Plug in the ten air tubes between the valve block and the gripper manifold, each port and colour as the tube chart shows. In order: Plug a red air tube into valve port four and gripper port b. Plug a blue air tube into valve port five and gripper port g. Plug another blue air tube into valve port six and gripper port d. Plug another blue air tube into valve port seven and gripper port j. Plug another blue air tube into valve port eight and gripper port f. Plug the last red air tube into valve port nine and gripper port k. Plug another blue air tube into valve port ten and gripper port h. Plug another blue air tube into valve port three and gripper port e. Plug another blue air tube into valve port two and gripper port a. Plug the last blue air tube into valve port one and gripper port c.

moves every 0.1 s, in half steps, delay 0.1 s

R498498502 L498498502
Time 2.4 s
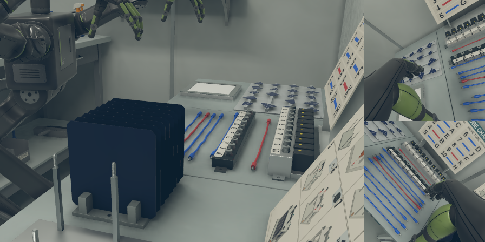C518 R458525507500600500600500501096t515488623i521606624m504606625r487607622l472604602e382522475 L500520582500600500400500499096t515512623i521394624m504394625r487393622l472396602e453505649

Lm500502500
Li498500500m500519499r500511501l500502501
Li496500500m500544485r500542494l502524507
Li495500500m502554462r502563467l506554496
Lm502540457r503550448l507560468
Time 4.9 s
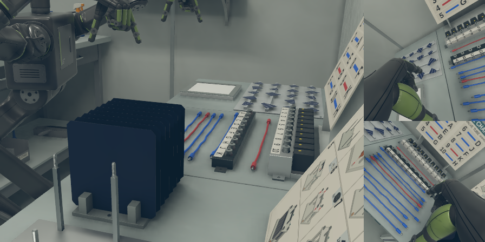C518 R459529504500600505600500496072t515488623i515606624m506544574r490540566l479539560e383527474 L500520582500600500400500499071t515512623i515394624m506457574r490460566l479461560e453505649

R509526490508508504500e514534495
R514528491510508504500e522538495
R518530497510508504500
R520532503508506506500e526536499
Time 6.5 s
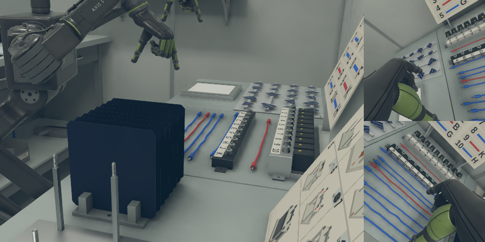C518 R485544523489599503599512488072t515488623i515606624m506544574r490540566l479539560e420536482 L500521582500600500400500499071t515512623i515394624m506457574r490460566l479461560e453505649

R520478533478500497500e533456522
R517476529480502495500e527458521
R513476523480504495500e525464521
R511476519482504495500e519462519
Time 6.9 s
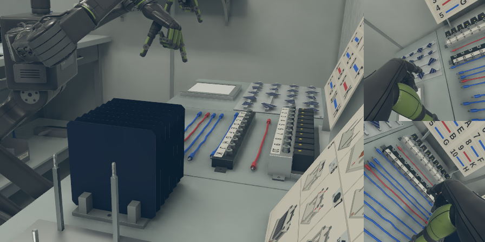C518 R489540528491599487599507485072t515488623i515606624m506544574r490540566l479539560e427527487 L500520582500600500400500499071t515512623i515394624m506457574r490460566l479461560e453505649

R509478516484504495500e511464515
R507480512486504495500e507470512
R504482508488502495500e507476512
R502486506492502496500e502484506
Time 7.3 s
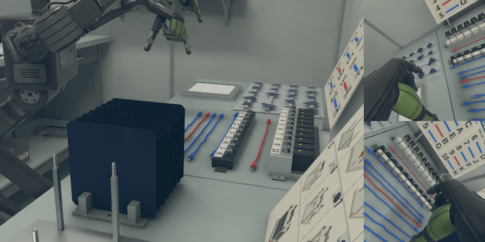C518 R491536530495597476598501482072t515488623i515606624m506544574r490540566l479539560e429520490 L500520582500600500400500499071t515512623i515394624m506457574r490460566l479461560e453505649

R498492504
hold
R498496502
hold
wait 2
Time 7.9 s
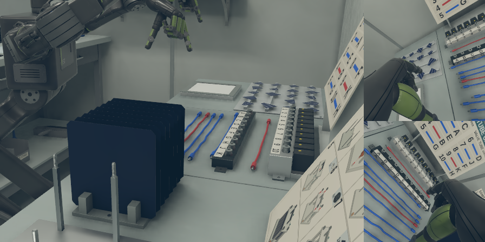C518 R492535530495597475598501481072t515488623i515606624m506544574r490540566l479539560e429519491 L500521582500600500400500499071t515512623i515394624m506457574r490460566l479461560e453505649

hold
R496496504
hold
R496496504
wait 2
R498500502t500504501i500496501 L498506506504502500500t500496501i500504501
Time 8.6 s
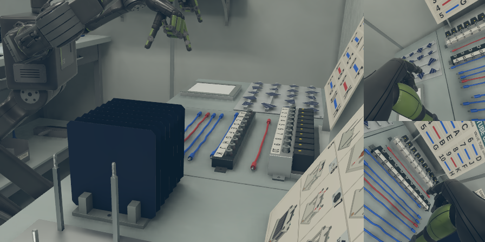C518 R491535531495597475598501481072t515488623i515606624m506544574r490540566l479539560e429519491 L500521582500600500400500499071t515512623i515394624m506457574r490460566l479461560e453505649

R498504502498500498500t500512501i500489501 L501516512512504499500t500488501i500511501e498496504
R498512500t500512501i500487501 L503530520522506497500t500488501i500513501e494488508
R496518500t500513500i500487500 L503542526528508497500t500487500i500513500e494484506
R496522502t500512500i500487500 L505550528532510496500t500488500i500513500e494488506
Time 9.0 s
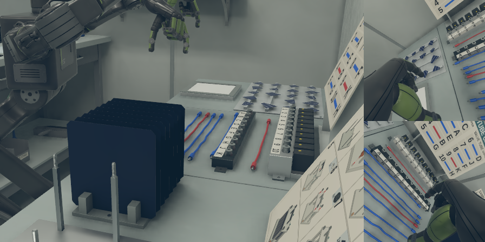C518 R491538530495597474598500481051t515501624i515591625m506544574r490540566l479539560e428520490 L501527586502599515400501504050t515499624i515409625m506457574r490460566l479461560e452503651

R498522504t500513500i500487500 L505552530534512496500t500487500i500513500e500498502
R498520502t500513500i500487500 L505552530534512496500t500487500i500513500
R498520502t500511500i500488500 L505554530534510498500t500489500i500512500
R498522502t500509500i500488500 L505552530534510498500t500491500i500512500
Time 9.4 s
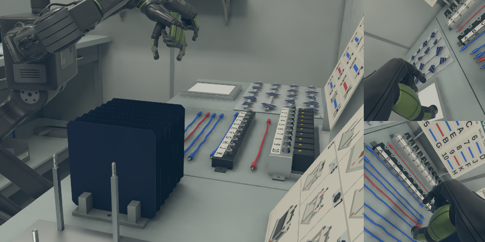C518 R491544531495597474598500481025t515518624i515572625m506544574r490540566l479539560e428522489 L503540594507590543401501514024t515482624i515428625m506457574r490460566l479461560e453505651

R498520500500498498500t500509500i500489500 L505548528532510496500t500491500i500511500
R496512500t500509500i500496500 L503536522524508497500t500491500i500504500
R496508502t500506500i500498500 L501522514514504499500t500494500i500502500
Rt501509498i501489497m500500499r500500499l500500499 L498510508508502500500t501491498i501511497m500500499r500500499l500500499
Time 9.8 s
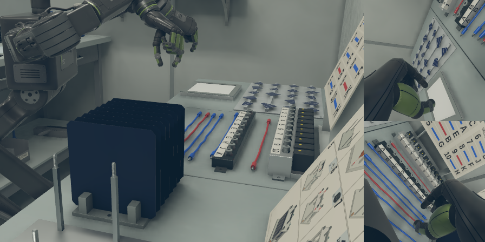C518 R491547530496597474598499482012t515528624i516565625m506544574r490540566l479539560e427524488 L504547599510582556402500518011t515472624i516435625m506457574r490460566l479461560e454507651

Rt500503500i500497500m500500501r500501500l501500500 Lt500497500i500503500m500500501r500499500
Rt501511497i501491497m500500499r500500499l500500499 Lt501489497i501509497m500500499r500500499
Rt499499501i499504502m500500501r500500501l500500501 Lt499501501i499496502m500500501r500500501
Rt500507498i501494498m500500499r500500499l500500499 Lt500493498i501507498m500500499r500500499
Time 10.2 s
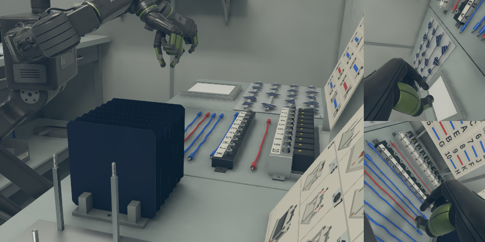C518 R491547530496597474598499482001t516535623i516558624m506544574r490540566l479539559e427524488 L504548599510582557402500519000t516465623i516442624m506457573r490460566l478461559e455507651

Rt499496501i499504501m500500501r500500501l500500501 Lt499504501i499496501m500500501r500500501l501500501
Rt499496501i499504501 L496496504t499504501i499496501
hold
hold
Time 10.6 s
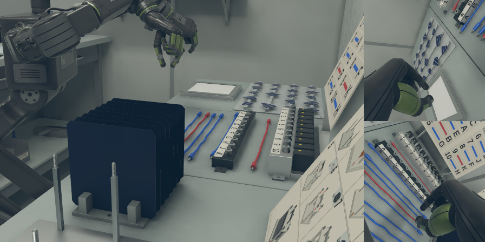C518 R491547530496597474598499482007t515531624i515562625m506544575r490540567l478539560e427524488 L504547599510582556402500519006t515469624i515438625m506457574r490460566l479461560e455507651

Rt500499500 Lt500501500
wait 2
R498494502 L498494502
R498480502e500482500 L498480502e498480498
R498464502e500464500 L496464502e498462498
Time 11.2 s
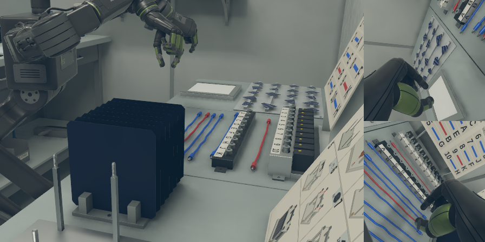C518 R491544530496597474598499482008t515530624i515562625m506544575r490540567l478539560e427523488 L504545599510582556402499519007t515470624i515438626m506457574r490460567l479461560e454506651

R498452502e500456500 L498450502e498454498
R496446502e502456502 L498446502e498456498
R498450502e502456502 L498450502e500456498
R498454502e500456500 L498454502e500458498
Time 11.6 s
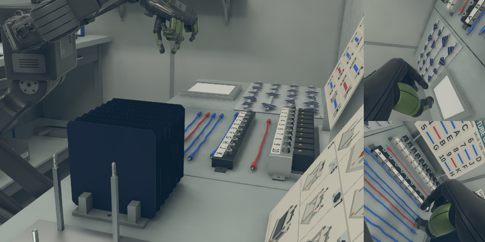C518 R491534530496597474598499482008t515530624i515562625m506544575r490540567l478539560e427513488 L504535599510582556402500519007t515470624i515438626m506457574r490460567l479461560e454495651

R498458502e500458500 L498458502e500458498
R496466502e500462498 L496468502e502462500
R496482502e498478498 L496482502
R498494502
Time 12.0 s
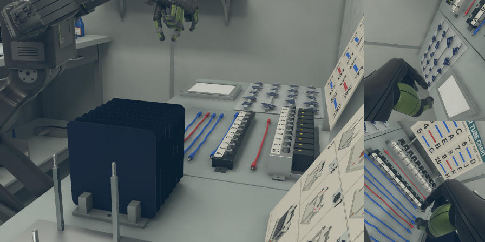C518 R491528530496597474598499482008t515530624i515562625m506544575r490540567l478539560e427505488 L504528599511582556402500519007t515470624i515438626m506457574r490460567l479461560e454488651

hold
hold
hold
hold
B502496498
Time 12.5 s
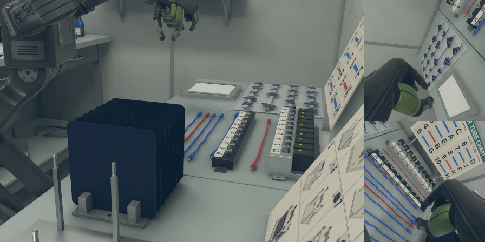C518 R491528530496597474598499482008t515530624i515562625m506544575r490540567l478539560e427505488 L504529599510582556402499519007t515470624i515438626m506457574r490460567l479461560e454488651

B507487494
B514476488
B520465483
B524456479
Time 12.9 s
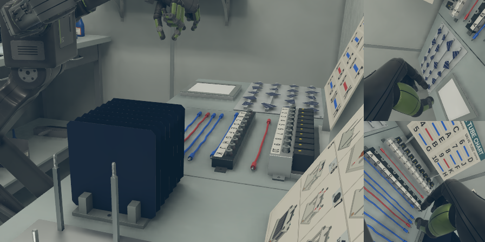C518 R493527518496596474598499479008t515530624i515562625m506544575r490540567l478539560e428506477 L508528586512582556402500522007t515470624i515438626m506457574r490460567l479461560e461488639

B527450476
B528447475
B529446474
B529447474
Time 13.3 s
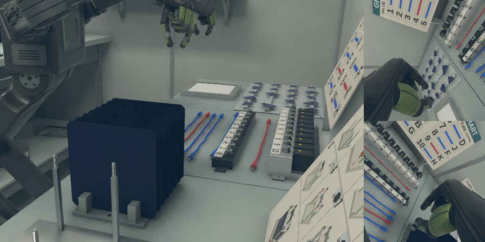C518 R499528485494597475596499472008t515530624i515562625m506544575r490540567l478539560e430506450 L519529552516582555404499529007t515470624i515438626m506457574r490460567l479461560e475488609

B527451476
B523456479
B519464483
B515474487
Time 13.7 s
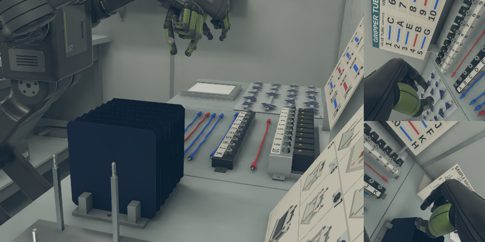C518 R501528460492597476594499466008t515530624i515563625m506544575r490540567l478539560e430505428 L525529525519582554406499535007t515470624i515438626m506457574r490460567l479461560e485488584

B509484492
hold
hold
hold
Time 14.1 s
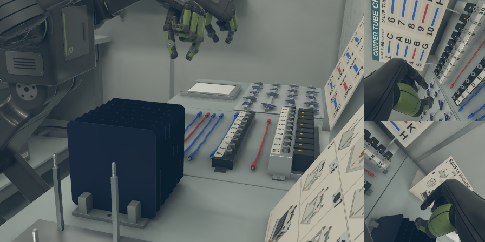C518 R501528452492597475593499464008t515530624i515563626m506544575r490540567l478539560e430505423 L526528517521582553407500537007t515470624i515438626m506457574r490460567l479461560e488488579

hold
hold
hold
hold
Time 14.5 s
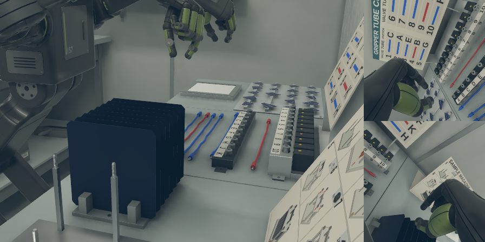C518 R501528452492597475593499464008t515530624i515563626m506544575r490540567l478539560e430506423 L526529517521582554407499537007t515470624i515438626m506457575r490460567l479461560e487488578

hold
hold
hold
R506506504 L506508510496500500500t501495500i501505500
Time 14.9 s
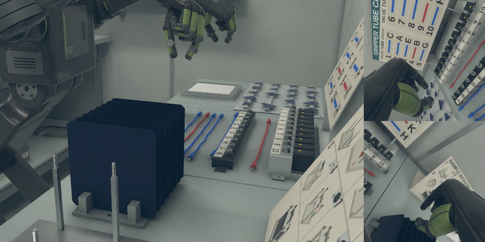C518 R501528452492597475593499464008t515530624i515563625m506544575r490540567l478539560e430505423 L526529517521582553407500537007t515470624i515438626m506457574r490460567l479461560e487488578

R516516507 L519520517494500498500
R533528514500498500500 L536538532488500499500i500506500
R545536520500496500500 L546554544482498499500t500496500i500506500
R551544522500496500500 L555562551480498497500t500496500i501506500
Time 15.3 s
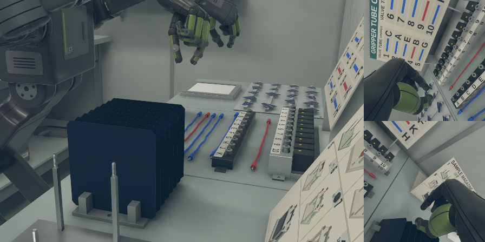C518 R506533454492597476594499465008t515530624i515563626m506544575r490540567l478539560e435507425 L532535521521585548407503536000t515465624i516443626m506457574r490460567l479461560e492493587

R553546519 L557562551480498497500i501505499
R553548519500496498500 L557564551480498497500t500496500e519542565
R553548519 L557564551478498495500t500496500e513540567
R553546519500496500500 L557564551478500495500t500495500i500501500
